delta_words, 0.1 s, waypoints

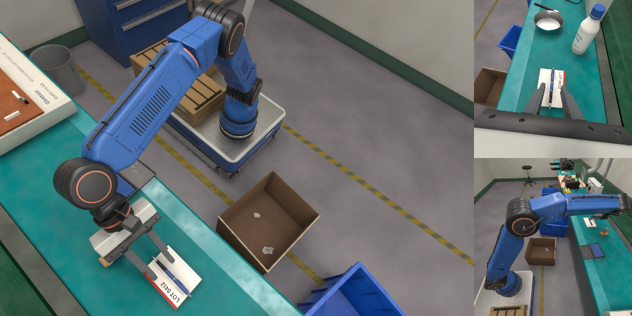R -102 678 91, 44 81 -40, -68 1 -73, 40. Camera 750, 10 86 50, 99 -12 0

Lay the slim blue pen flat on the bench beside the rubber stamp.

R right 10 down 20 near 10 tipaway 0 close 9
